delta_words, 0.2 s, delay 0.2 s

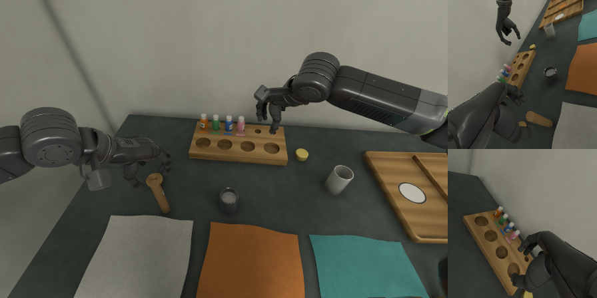R 130 389 457, 0 100 1, -31 -1 95, 46, tips 15 16 124, 24 77 125, 6 77 126, -10 40 66, -22 39 59. L -172 413 282, 1 100 0, -72 0 -69, 48, tips 15 -15 124, 24 -78 125, 6 -78 125, -10 -40 66, -21 -39 60. Base. Head -11 46. Camera 592, 0 74 67, 100 -1 0

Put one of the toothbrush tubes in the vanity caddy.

R right 62 up 8 near 61 ccw 8 close 1t500500500i500499500m500500500r500500500l500500500 L down 11 ccw 1 tipleft 1 close 1t500500500i500500500m500500500r500500500l500500500 B500500500
